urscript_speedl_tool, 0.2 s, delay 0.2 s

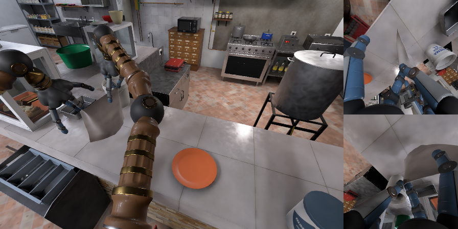R -309 437 773, -7 97 22, -99 -11 13, 0, tips 0 0 179, 116 0 177, 13 11 180, -122 0 175. L -437 438 562, 15 92 38, -94 1 33, 0, tips 0 7 182, 115 0 177, -12 -3 180, -116 0 177. Camera 771, 0 65 76, 100 1 0

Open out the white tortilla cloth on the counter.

speedl(in_tool([0.000, 0.000, 0.000, 0.00, 0.00, 0.00]), a=5) # right
rq_move(255) # right
set_thumb([0.000, 0.000, 0.000]) # right
set_index([0.000, 0.000, 0.000]) # right
set_middle([0.000, 0.000, 0.000]) # right
set_ring([0.000, 0.000, 0.000]) # right
speedl(in_tool([0.000, 0.000, 0.000, 0.00, 0.00, 0.00]), a=5) # left
rq_move(255) # left
set_thumb([0.000, 0.000, 0.000]) # left
set_index([0.000, 0.000, 0.000]) # left
set_middle([0.000, 0.000, 0.000]) # left
set_ring([0.000, 0.000, 0.000]) # left
